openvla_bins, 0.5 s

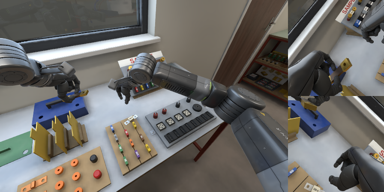R -93 15 544, -5 75 66, -68 -50 53, 13, tips 14 27 124, 15 67 125, 7 43 74, -10 40 65, -21 39 59. L -260 5 449, 0 73 68, 0 68 -73, 5, tips 17 -33 107, 19 -61 108, 6 -45 63, -10 -43 56, -22 -42 51. Base. Head 0 40. Camera 512, 0 -73 -68

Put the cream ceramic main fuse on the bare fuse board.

153 169 153 111 114 141 40 128 128 128 128 128 128 128 128 128 128 128 128 128 128 128 128 128 128 128 128 128 0 128 128 128 128 128 128 128 128 128 128 128 128 128 128 128 128 128 128 128 128
